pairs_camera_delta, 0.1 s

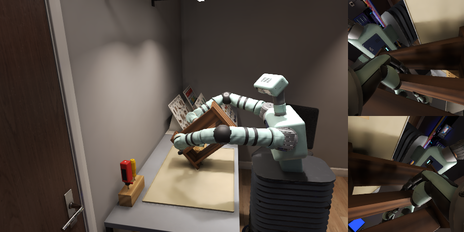R 185 129 1643, -23 53 -82, 97 16 -17, 0, tips -16 37 93, 17 38 101, 3 51 105. L 162 160 1547, 18 -6 98, -97 -16 17, 0, tips -16 -39 93, 17 -40 101, 3 -52 105. Base. Camera 821, -4 -95 -31

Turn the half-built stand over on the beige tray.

R: position x=-4 y=+1 z=+1 rotation rx=+2.2 ry=-2.5 rz=+8.5 thumb thumb_x=+34 thumb_y=+36 thumb_z=-23 index index_x=-1 index_y=-23 index_z=-18 middle middle_x=+2 middle_y=-20 middle_z=-11 | L: position x=-4 y=+2 z=+1 rotation rx=+2.0 ry=-3.4 rz=+8.7 grip=+1 thumb thumb_x=+34 thumb_y=-35 thumb_z=-24 index index_x=-1 index_y=+22 index_z=-16 middle middle_x=+2 middle_y=+21 middle_z=-12 | base forward=+0 left=+0 turn_left=+0.0
